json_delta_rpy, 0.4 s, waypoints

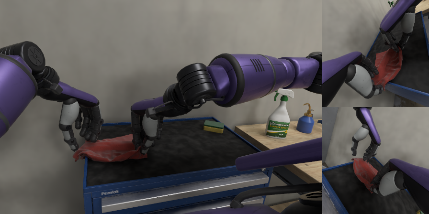R 669 392 50, 16 6 -99, 92 34 17, 0, tips 26 73 218, 37 94 221, 7 89 220, -22 88 213, -48 91 191. L 747 595 57, 2 -2 -100, -70 72 -2, 50, tips 26 -44 218, 37 -120 219, 7 -120 219, -22 -121 213, -48 -124 191. Camera 12 541 431, 90 -29 -32, -29 -96 5

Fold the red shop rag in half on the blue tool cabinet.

{"right": {"position": {"x": 0.4, "y": 0.9, "z": -1.5}, "rotation": {"roll": 0.1, "pitch": 0.0, "yaw": 0.0}, "thumb": {"thumb_x": 2.5, "thumb_y": 26.2, "thumb_z": -9.3}, "index": {"index_x": -1.4, "index_y": -18.0, "index_z": -6.4}, "middle": {"middle_x": 0.7, "middle_y": -8.2, "middle_z": -4.2}, "little": {"little_x": -0.4, "little_y": 0.8, "little_z": 0.0}}, "left": {"position": {"x": -9.4, "y": 29.5, "z": 14.7}, "rotation": {"roll": -9.0, "pitch": -7.9, "yaw": -5.7}, "thumb": {"thumb_x": -0.1, "thumb_y": -0.1, "thumb_z": 0.0}, "index": {"index_x": -0.7, "index_y": -0.6, "index_z": -0.6}, "middle": {"middle_x": 0.0, "middle_y": -0.1, "middle_z": 0.0}, "ring": {"ring_x": 0.0, "ring_y": -0.1, "ring_z": 0.0}, "little": {"little_x": 0.0, "little_y": -0.2, "little_z": 0.0}}}
